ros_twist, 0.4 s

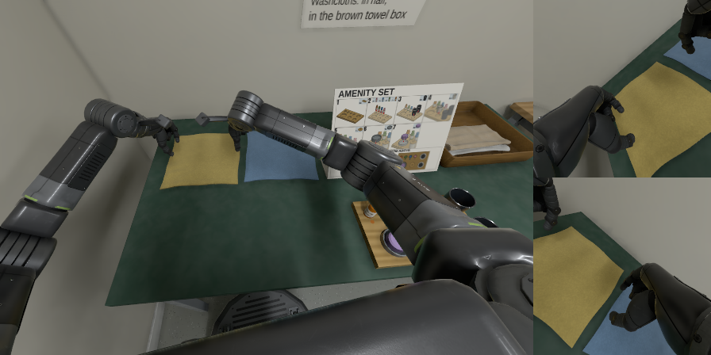R 589 -20 124, 4 7 -100, 100 4 5, 28, tips 15 17 124, 15 76 125, 6 44 74, -10 40 66, -22 39 60. L 607 180 127, 2 -8 -100, -96 27 -4, 28, tips 15 -17 124, 15 -76 125, 6 -44 74, -10 -40 66, -21 -39 60. Base. Head -12 52. Camera 75 -15 595, 59 -13 -80, -21 -98 0

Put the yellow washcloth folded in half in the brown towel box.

right_twist: {linear: {x: 0.091, y: 0.051, z: -0.103}, angular: {x: 0.00, y: 0.08, z: -0.02}}
right_gripper: {position: 0.028}
right_thumb: {thumb_x: 0.000, thumb_y: 0.000, thumb_z: 0.000}
right_index: {index_x: 0.000, index_y: 0.000, index_z: 0.000}
right_middle: {middle_x: 0.000, middle_y: 0.000, middle_z: 0.000}
right_ring: {ring_x: 0.000, ring_y: 0.000, ring_z: 0.000}
right_little: {little_x: 0.000, little_y: 0.000, little_z: 0.000}
left_twist: {linear: {x: 0.100, y: 0.057, z: -0.105}, angular: {x: 0.01, y: 0.07, z: -0.01}}
left_gripper: {position: 0.027}
left_thumb: {thumb_x: 0.000, thumb_y: 0.000, thumb_z: 0.000}
left_index: {index_x: 0.000, index_y: 0.000, index_z: 0.000}
left_middle: {middle_x: 0.000, middle_y: 0.000, middle_z: 0.000}
left_ring: {ring_x: 0.000, ring_y: 0.000, ring_z: 0.000}
left_little: {little_x: 0.000, little_y: 0.000, little_z: 0.000}
cmd_vel: {linear: {x: 0.000, y: 0.000}, angular: {z: 0.000}}
head: {pan: 0.00, tilt: 0.00}
